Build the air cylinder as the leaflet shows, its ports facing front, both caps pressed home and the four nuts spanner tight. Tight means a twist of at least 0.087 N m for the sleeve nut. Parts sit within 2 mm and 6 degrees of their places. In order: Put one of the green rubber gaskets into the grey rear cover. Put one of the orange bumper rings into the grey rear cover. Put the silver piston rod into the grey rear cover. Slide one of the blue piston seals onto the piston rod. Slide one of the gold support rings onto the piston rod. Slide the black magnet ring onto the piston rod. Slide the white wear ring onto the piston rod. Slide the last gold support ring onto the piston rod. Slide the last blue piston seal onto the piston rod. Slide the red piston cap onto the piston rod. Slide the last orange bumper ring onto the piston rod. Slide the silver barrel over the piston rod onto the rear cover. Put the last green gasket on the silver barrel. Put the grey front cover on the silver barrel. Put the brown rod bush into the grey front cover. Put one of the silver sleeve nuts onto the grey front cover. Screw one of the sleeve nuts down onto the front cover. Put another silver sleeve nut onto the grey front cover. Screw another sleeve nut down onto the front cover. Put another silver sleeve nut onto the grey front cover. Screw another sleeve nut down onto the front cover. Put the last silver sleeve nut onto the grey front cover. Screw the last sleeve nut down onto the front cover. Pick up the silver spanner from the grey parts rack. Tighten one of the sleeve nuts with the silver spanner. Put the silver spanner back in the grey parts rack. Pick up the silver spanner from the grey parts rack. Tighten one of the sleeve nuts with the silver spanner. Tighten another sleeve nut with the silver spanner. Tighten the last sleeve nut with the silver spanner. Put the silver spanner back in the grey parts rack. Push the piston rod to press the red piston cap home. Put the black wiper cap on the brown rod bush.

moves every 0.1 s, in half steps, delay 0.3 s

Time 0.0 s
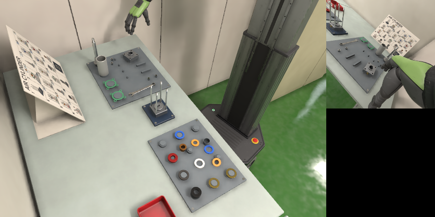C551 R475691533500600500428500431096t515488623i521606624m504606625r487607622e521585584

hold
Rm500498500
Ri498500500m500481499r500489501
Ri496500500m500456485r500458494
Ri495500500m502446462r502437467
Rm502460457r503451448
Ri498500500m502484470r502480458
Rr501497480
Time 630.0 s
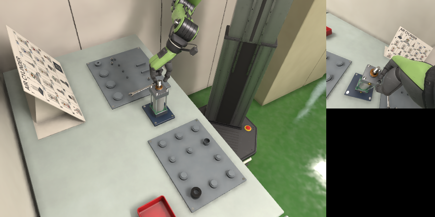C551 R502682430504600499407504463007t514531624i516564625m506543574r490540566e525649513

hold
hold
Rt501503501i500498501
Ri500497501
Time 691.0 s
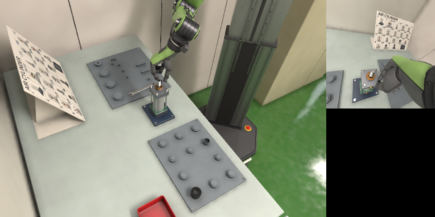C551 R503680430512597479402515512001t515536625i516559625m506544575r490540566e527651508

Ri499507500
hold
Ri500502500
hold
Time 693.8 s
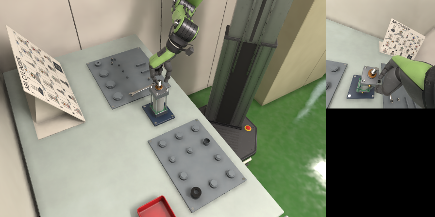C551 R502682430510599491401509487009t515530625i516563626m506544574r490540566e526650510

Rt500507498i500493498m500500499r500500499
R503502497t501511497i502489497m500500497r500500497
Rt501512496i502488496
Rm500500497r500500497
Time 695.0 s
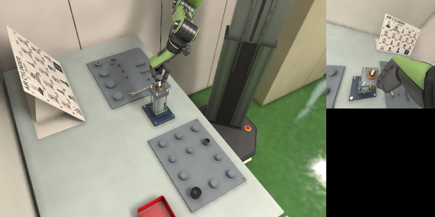C551 R502683430512598484401513506000t515540623i516554625m506544566r490541558e526651509

R501504501493536493500t500501500i500498499m500500501r500500502
R503504503493536493500t500501500i500498500m500500503r500499503
R504510501494534495500m500499503r500499503
R504512498497528495500t500501500i500498500
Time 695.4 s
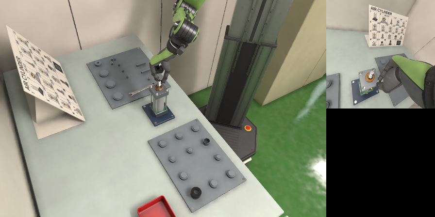C551 R502681430511596475406518530000t515538623i516556625m507545566r490542558e527651506

R503512494498520496500i500499499m500499501
Rt500499500r500500501
R498510490499502499500i500501500m499500501r500500502
Rt500500501i500499500
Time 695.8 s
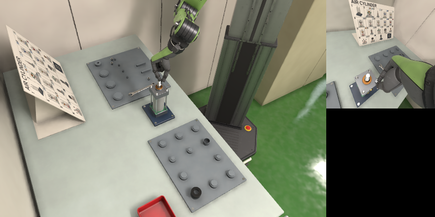C551 R503682432508595470415523548000t515539624i516555625m507544569r490541561e528652504

Rt500504499i500496499
Rt501506498i501494498m500499498r500500499
Rt501503499i501497499m500499499
Rt500495500i499504500m500499502r500499502
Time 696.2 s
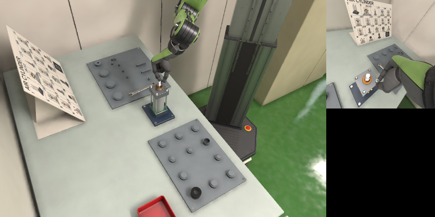C551 R503682431508595469416523549000t515538624i516556625m506545571r490541563e529652504

Rt499489501i498510501m500499504r500499504
R495508488t499489501i498510501
hold
hold
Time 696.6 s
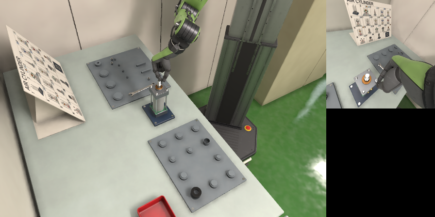C551 R504682432508595469416523549000t515538623i516557624m507544572r490540563e529652504

hold
R500500503
hold
hold
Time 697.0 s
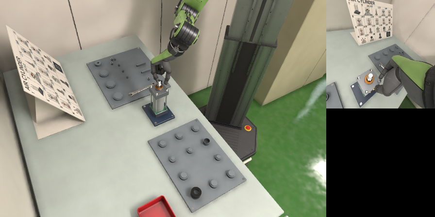C551 R503683430508595469416523549010t515529624i515565625m507543574r490540566e529652503

hold
hold
R500498500
R500496500
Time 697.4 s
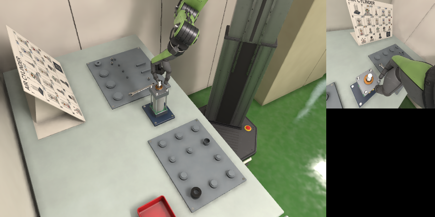C551 R503683430508595469416523549010t515529624i515565625m507543574r490540566e529652503

hold
hold
R500500500500500500500
hold
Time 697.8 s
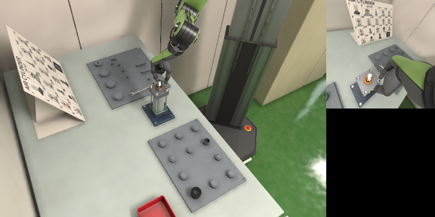C551 R503682430508595469416523549010t515529624i515565625m507543574r490540566e529652503

R500496500499498501500
R500486500496496504500
R498478509496494507500
R492476527498494511500
R484484548502492515500
R475498564507492517500
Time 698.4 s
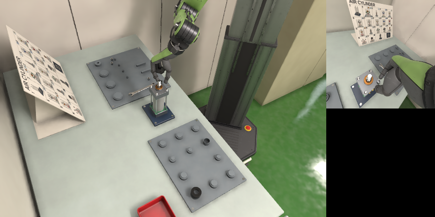C551 R503680430507594468414522547010t515529624i515565625m507543574r490540566e527652505

R471510571509494516500
R468516571511494515500
R465520568511494515500
R462520566509494514500
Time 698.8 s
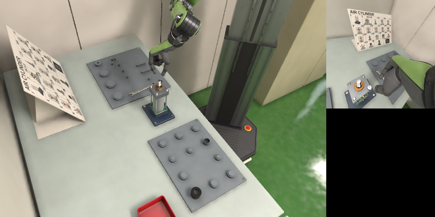C551 R499678439500595469411514543010t515529624i515565625m507543574r490540566e523647515

R460522563509492514500t500499500i500501500
R457524563511490512500
R455526562509490511500
R454526558509490508500
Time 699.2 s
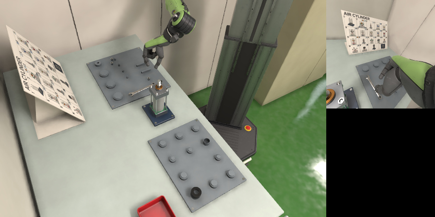C551 R491682455490597477408500539010t515529624i515565625m507543574r490540566e513633532

R452526556509490508500t500499500i500501500
R452528554509492505500
R451528555509490505500
R449526554510490504500
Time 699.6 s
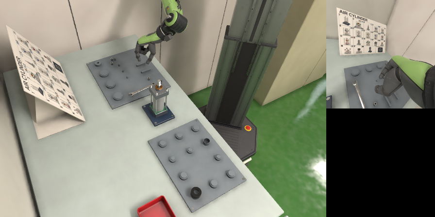C551 R481688468484597482405490531012t515528624i515566625m507543574r490540566e505618539

R446526554509490502500t500499500i500501500
R446526554507492501500
R446524554508492500500t500499500
R446522554510490498500
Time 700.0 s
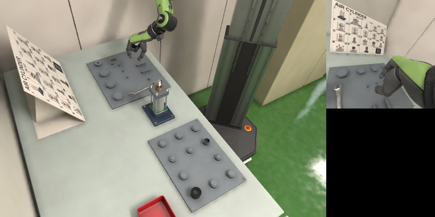C551 R471693478482598486404486524013t515527624i515567625m507543574r490540566e500609540

R448522555510490498500t501499500i500501500
R448522558508492497500
R451522561508492494500t500499500
R455520565507492493500
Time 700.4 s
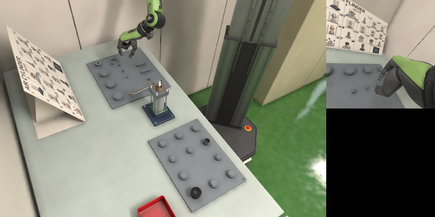C551 R458699491484598492402485516014t514526624i515568625m507543574r490540566e494598538

R460518566507494493500t500499500i500501500
R457518566505494491500
R461520564502494489500t500499500
R474520562499496489500
